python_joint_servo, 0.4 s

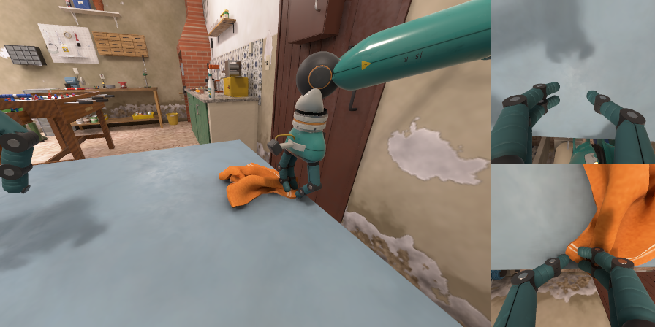R joints 71 67 -75 102 -100 72 -132, 461 -275 17, 6 0 -100, 100 5 6, 11, tips 0 -14 143, 12 14 145, -12 15 145. L joints 99 61 -87 106 -81 78 -26, 444 164 147, 0 0 -100, 0 -100 0, 40, tips 0 29 145, 12 -28 147, -12 -28 147. Torso joints 482. Base. Head -23 26. Camera 193 -36 248, 83 -35 -44, -39 -92 0
right.servo_j([1.235, 1.172, -1.312, 1.775, -1.744, 1.250, -2.300])
right.gripper.move(0.011)
right.move_thumb(0.000, -0.014, 0.143)
right.move_index(0.012, 0.014, 0.145)
right.move_middle(-0.012, 0.015, 0.145)
left.servo_j([1.733, 1.064, -1.520, 1.854, -1.410, 1.356, -0.448])
left.gripper.move(0.040)
left.move_thumb(0.000, 0.029, 0.145)
left.move_index(0.012, -0.028, 0.147)
left.move_middle(-0.012, -0.028, 0.147)
torso.move(0.482)
base.move(0.000, 0.000, 0.000)
head.move(-0.400, 0.452)

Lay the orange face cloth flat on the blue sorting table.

right.servo_j([1.236, 1.162, -1.314, 1.756, -1.742, 1.252, -2.309])
right.gripper.move(0.000)
right.move_thumb(0.000, -0.008, 0.142)
right.move_index(0.012, 0.009, 0.144)
right.move_middle(-0.012, 0.008, 0.144)
left.move_thumb(0.000, 0.030, 0.146)
